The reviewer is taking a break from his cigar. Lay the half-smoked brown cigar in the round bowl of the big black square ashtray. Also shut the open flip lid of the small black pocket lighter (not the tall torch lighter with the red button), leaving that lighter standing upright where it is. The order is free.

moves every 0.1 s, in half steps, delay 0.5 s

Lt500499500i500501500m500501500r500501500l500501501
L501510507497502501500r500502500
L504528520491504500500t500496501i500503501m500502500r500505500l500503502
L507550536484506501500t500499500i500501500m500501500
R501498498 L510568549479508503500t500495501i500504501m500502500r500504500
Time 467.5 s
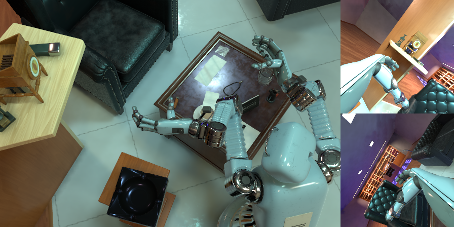C564 R571753434402489518517509598108t516523626i525655627m507655627r489656622l472656603e642811422 L475758381466519592594504534108t516477626i525345627m507345627r489344622l472344603e551802401

L510578555477510502500t500497499i500504499m500505500r500503500l500501501e516596494
L509584557475510502500t500497499i500504499m500505500r500503500l500502501e498610486
L509586557475510502500t500498500i500504500m500505500r500504500l500504501e502612477
L511588558475510502500t500498502i500505500m500505500r500504500l500504500e500612467
L512586554477510502500t500495500i500505500m500505500r500504500l500504499e493610457
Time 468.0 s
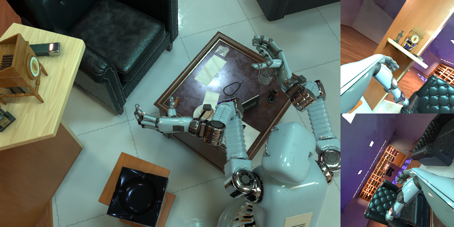C564 R571753434402489518517509598108t516523626i525655627m507655627r489656622l472656603e642811422 L477766387468527591595508531108t516474627i525347628m507346627r489349622l472348605e552809402

L510588555477510502500t500494500i500501500m500501500r500505500l500504499e479612446
L510588555477512502500t500495501i500502501m500501500e465608433
L509590553478512501500t500497498i500505500m500505500r500504500l500503500e456600424
L510590551479510501500t500496498i500505500r500503500l500503500e452588418
L509590553479510501500t500497499i500504499m500505500r500504500l500504500e448574416
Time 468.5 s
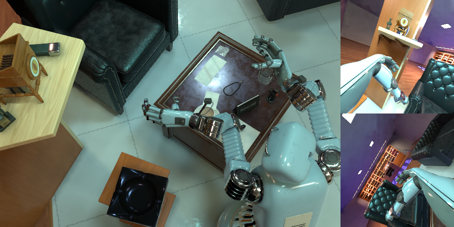C564 R571753434402489518517509598108t516523626i525655627m507655627r489656622l472656603e642811422 L480790403475547585597517519098t516470628i525355627m506355627r489355622l472353607e554839397

L509590553479510501500t500495500i500505500m500505500r500504500l500503500e446560417
L508592550478510501500i500504500m500502500r500505500l500505500e463546428
L509592548479510501500t500495500i500505500m500505500e491536443
L510590549479510501500t500498500i500501500m500501500r500503500l500503500e497530450
L510592549479510501500t500496500i500503500m500503500r500503500l500503500e498524457
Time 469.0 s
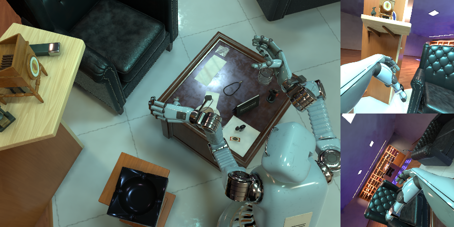C564 R571753434402489518517509598108t516523626i525655627m507655627r489656622l472656603e642811422 L483816417481563575597522506086t516463627i525361627m506360627r489361622l472359606e545868378

L509592548481510502500t499495500i500505500m500505500r500504500l500503500e504520467
L509594548481508502500t499495500r500504500l500504500e496516470
L509594548481508502500t500495500i500505500m500505500r500504500l500503500e493510477
L507592547481508502500t500495500i500505500m500505500r500504500l500504500e499508484
L509594548481510502500t500498500i500502500m500501500
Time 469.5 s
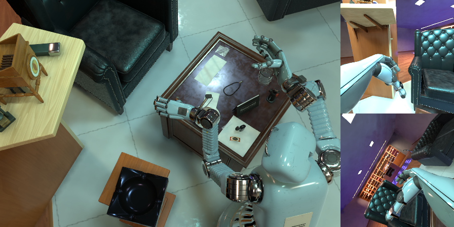C564 R571753434402489518517509598108t516523626i525655627m507655627r489656622l472656603e642811422 L486843430485577562597524493074t517456628i525366627m506365627r489367622l473365606e538880360

L509594546481508502500t500494500i500504500m500502500
L509594546484508501500t500498500i500502500
L508590544484508501500t500495500i500504500m500503500
L509586542484508501500t500501500i500499500m500501500
L508570535488506503500t500502500m500501500
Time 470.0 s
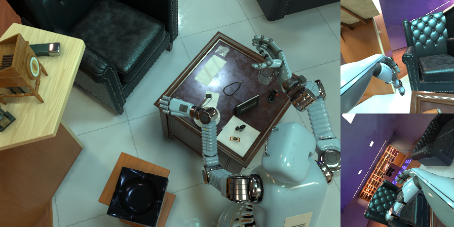C564 R571753434402489518517509598108t516523626i525655627m507655627r489656622l472656603e642811422 L489870443487587548595524482058t516448628i525374627m506373627r489373622l473371606e538884353

L503548526492504503500e494492513
L501526516496504500500
L501508507
L500498500500500500500
L500496500
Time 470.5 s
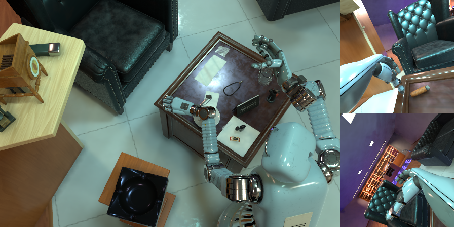C564 R571753434402489518517509598108t516523626i525655627m507655627r489656622l472656603e642811422 L491896454489594533593521471052t516445628i525377627m506375627r489374622l473372606e540884354

Lt500499500i500501500m500501500r500501500l500501500
L501508512r500504500l500503500
L503522526501500498500t500496500i500503500m500501500r500506500l500506500
L505538536500500496500t500495499i500505500m500505500
L505548537i500505500r500505500l500505500
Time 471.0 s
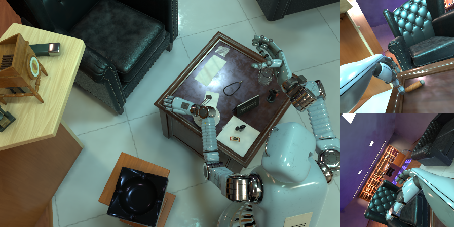C564 R571753434402489518517509598108t516523626i525655627m507655627r489656622l472656603e642811422 L492901456489594531593521469055t516447628i525376627m506375627r489374622l473372606e539883356

L502546529499500497500t500495499i500505500m500505500
L501538516t500499500i500501500m501500500r500505500l500504500
L499528506t500497500i500502500m500501500l500503500
L499516502t500497499i500504500m500505500
L500506500m500505500l500501500
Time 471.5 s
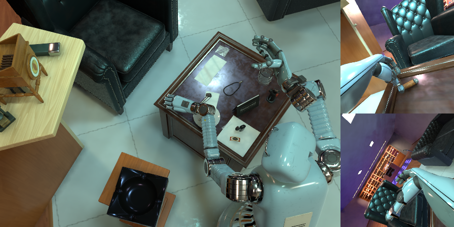C564 R571753434402489518517509598108t516523626i525655627m507655627r489656622l472656603e642811422 L493907463490595530593519469046t516442627i525380627m506379627r489380622l473378606e540881360

Lt499500500i501500500m500500501
Lt500497500i500503500m500501500
Lt500496501i500505500m500505500r500505500l500505500
Lt500496501
L501502498i500503500m500505500
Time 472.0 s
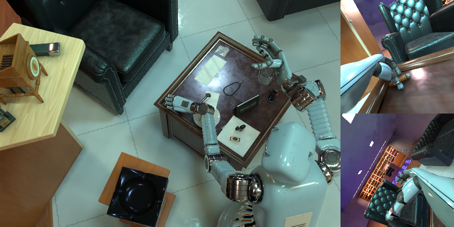C564 R571753434402489518517509598108t516523626i525655627m507655627r489656622l472656603e642811422 L493915466491595530593518469035t517436627i525385627m506384627r489385622l472383606e541878364

Lt500497500i500501500m500499500
Lt499500500m500501500
Lt499498500i500505500m500505500r500505500l500505500
Lt500496499m500505500
L498504499i500504500m500505500
